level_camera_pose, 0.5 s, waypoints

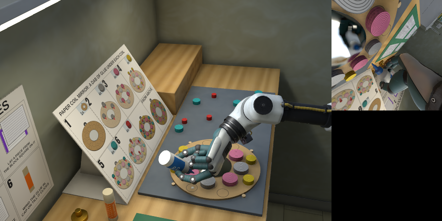R -3 594 687, -97 23 7, 3 41 -91, 29, tips 15 23 124, 24 67 125, 6 68 125, -10 43 56, -22 41 51. Base. Camera 684, -4 53 85, 100 7 0
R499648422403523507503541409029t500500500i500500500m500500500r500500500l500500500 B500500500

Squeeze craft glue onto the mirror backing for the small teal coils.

R504647442408522532479541411014t501519495i499490498m500489496l501500501
